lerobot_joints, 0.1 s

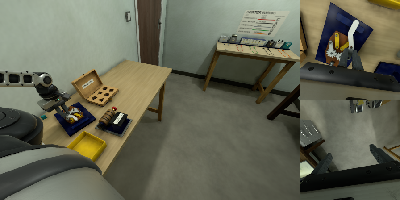R joints 152 64 -110 110 -51 115 -130, 302 -296 466, 0 0 -100, 0 100 0, 110. L joints 58 107 -96 83 106 -55 69, 192 649 80, 0 0 -100, -99 -15 0, 13. Torso joints 460. Base. Head 34 42. Camera 109 48 541, 62 42 -66, 57 -82 0
{"right_j1.pos": 152.5, "right_j2.pos": 63.8, "right_j3.pos": -110.2, "right_j4.pos": 109.7, "right_j5.pos": -51.4, "right_j6.pos": 114.9, "right_j7.pos": -130.3, "right_grip.pos": 100, "left_j1.pos": 58.4, "left_j2.pos": 106.8, "left_j3.pos": -96.2, "left_j4.pos": 82.6, "left_j5.pos": 106.1, "left_j6.pos": -55.5, "left_j7.pos": 68.8, "left_grip.pos": 12, "t1.pos": 460.4, "forward.pos": 0.0, "left.pos": 0.0, "turn_left.pos": 0.0, "pan.pos": 34.4, "tilt.pos": 41.6}

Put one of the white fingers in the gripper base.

{"right_j1.pos": 152.5, "right_j2.pos": 63.9, "right_j3.pos": -110.2, "right_j4.pos": 109.7, "right_j5.pos": -51.4, "right_j6.pos": 114.9, "right_j7.pos": -130.3, "right_grip.pos": 100, "left_j1.pos": 57.8, "left_j2.pos": 104.9, "left_j3.pos": -98.8, "left_j4.pos": 81.3, "left_j5.pos": 107.1, "left_j6.pos": -52.2, "left_j7.pos": 68.4, "left_grip.pos": 0, "t1.pos": 460.4, "forward.pos": 0.2, "left.pos": 0.0, "turn_left.pos": 0.0, "pan.pos": 34.4, "tilt.pos": 41.5}
